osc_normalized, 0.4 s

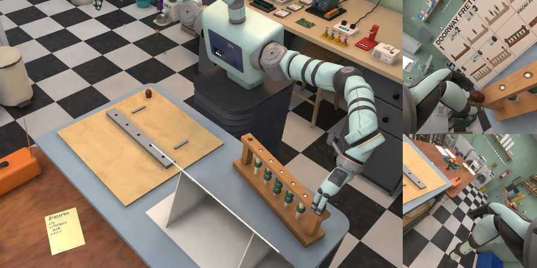R 411 -374 293, 0 0 -100, 100 0 0, 81, tips 13 -10 103, 18 89 104, 3 90 105. L 457 700 162, 0 0 -100, -99 -12 0, 42, tips 13 -12 105, 18 -67 106, 3 -66 105. Base. Camera 1132 942 993, -50 -53 -69, -75 66 4

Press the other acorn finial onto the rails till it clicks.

[0.000, 0.000, 0.000, 0.000, 0.000, 0.000, -1.00, 0.000, 0.000, 0.000, 0.000, 0.000, 0.000, 0.000, 0.000, 0.000, -0.002, 0.006, 0.050, -0.001, 0.002, -0.014, -0.05, 0.000, 0.000, 0.000, 0.000, 0.000, 0.000, 0.006, -0.004, 0.000, 0.000, 0.000, 0.000]
